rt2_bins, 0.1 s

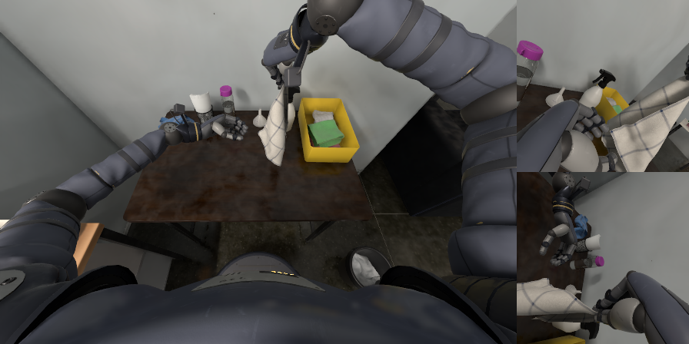R 565 -66 1047, 41 -30 -86, 52 85 -5, 0, tips 15 43 125, 22 51 126, 4 49 127, -13 47 121, -28 49 109. L 556 58 871, -27 -92 -28, -96 28 0, 32, tips 15 -23 124, 21 -70 125, 4 -70 126, -12 -71 122, -28 -73 110. Base. Head 0 57. Camera 120 0 1300, 54 0 -84, 0 -100 0

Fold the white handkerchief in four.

0 129 128 128 128 128 138 255 128 128 128 128 128 128 128 128 128 128 128 128 128 128 128 128 128 128 128 128 128 170 128 128 128 128 128 128 128 128 128 128 128 128 128 128 128 128 128 128 128 128
